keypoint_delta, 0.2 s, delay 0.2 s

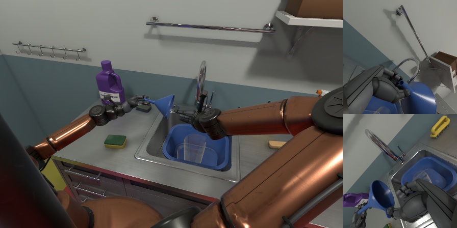R 39 409 578, -80 16 58, 54 63 57, 35, tips 13 15 105, 18 63 105, 3 63 105, -11 64 102. L -99 418 679, 95 -18 -26, -27 -1 -96, 9, tips 12 -25 105, 17 -49 105, 3 -45 105, -11 -42 102. Camera 1567, 1 58 81, 100 -1 0

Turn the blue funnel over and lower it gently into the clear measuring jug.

R474490516505511504495501491t501507499i500495499m500497500r500498500 L500500500502500509498500492t503486496i500512495m501501500r500499500
